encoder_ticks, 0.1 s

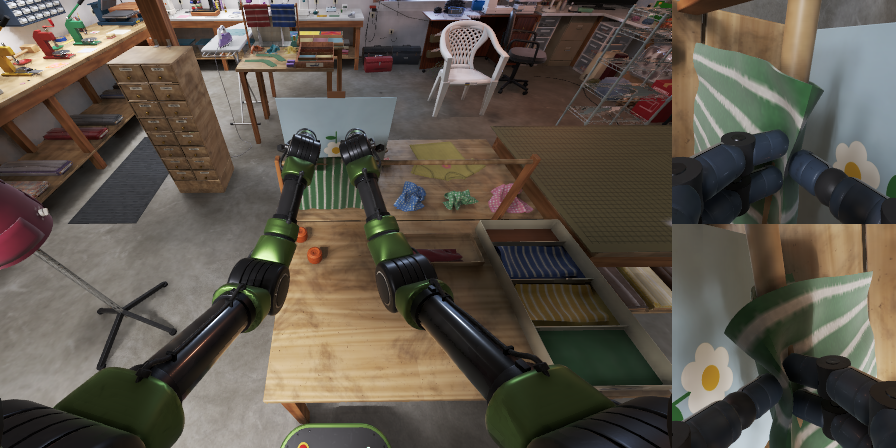R joints -15 50 63 -26 -43 -155, 885 -63 349, 55 -3 -84, -84 4 -55, 1, tips 0 -10 144, 12 8 145, -12 9 145. L joints -13 48 66 -22 -44 -159, 882 92 350, 54 3 -84, 84 4 54, 1, tips 0 11 144, 12 -6 145, -12 -7 146. Torso joints 677. Base. Head 0 48. Camera 115 0 881, 67 0 -74, 0 -100 0
1877,2612,2763,1757,1561,280,1,0,-10,144,12,8,145,-12,9,145,1903,2595,2799,1795,1551,240,1,0,11,144,12,-6,145,-12,-7,146,677,0,0,2048,2047,2593

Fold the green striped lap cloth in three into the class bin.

1876,2610,2771,1759,1555,278,0,0,-8,143,12,7,145,-12,6,145,1903,2594,2804,1795,1546,239,0,0,9,143,12,-4,145,-12,-4,145,677,0,0,2048,2045,2594
